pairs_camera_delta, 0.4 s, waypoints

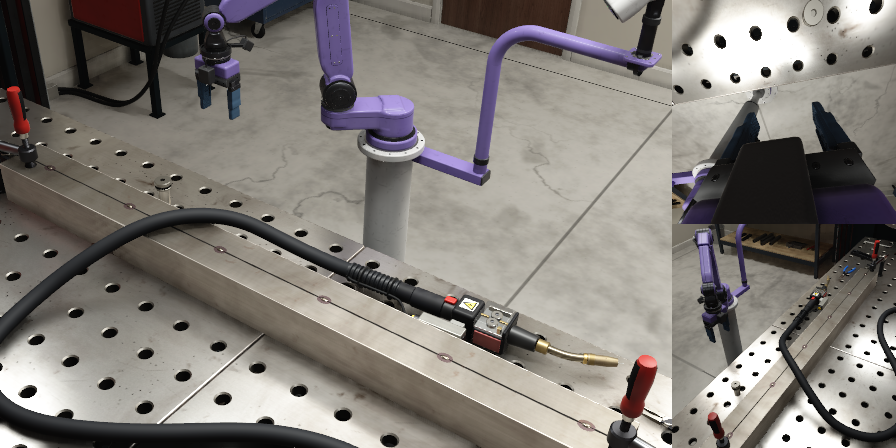R -270 -271 2012, -2 82 58, -81 -35 46, 77. Camera 1186, 2 -82 -58

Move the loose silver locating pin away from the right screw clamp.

position x=-117 y=+97 z=+15 rotation rx=+0.0 ry=-0.1 rz=+0.1 grip=-21
